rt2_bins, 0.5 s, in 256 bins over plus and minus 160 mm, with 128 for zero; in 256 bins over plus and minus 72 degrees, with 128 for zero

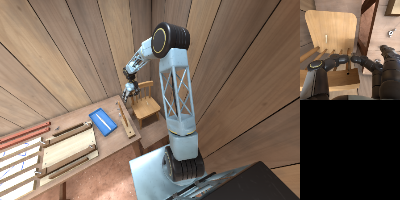R 734 64 464, 3 0 -100, -14 99 0, 4, tips 0 -16 158, 30 96 176, 0 12 160, -30 95 176. Camera 14 174 1162, 63 -25 -73, -37 -93 0

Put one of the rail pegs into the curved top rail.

0 133 128 131 127 132 127 255 128 128 128 128 128 128 128 128 128 128 128 128
